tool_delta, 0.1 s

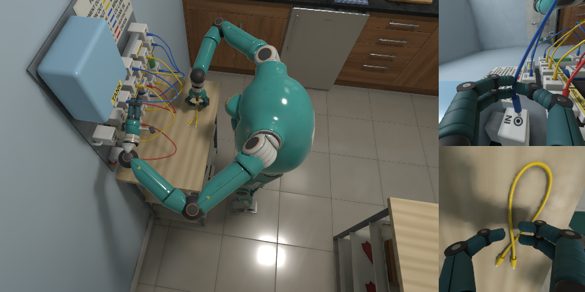R -122 1230 930, -8 100 0, 100 8 -1, 18, tips 0 -18 130, 12 17 130, -12 17 130. L -317 856 678, 8 -26 96, -15 95 27, 0, tips 0 11 130, 12 -4 131, -12 -5 132. Base. Camera 2109, 0 88 48, 100 0 0

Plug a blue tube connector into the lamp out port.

R500500500500500500501t500499499i500500500m500500500 L499500499t500493496i500505497m500506497
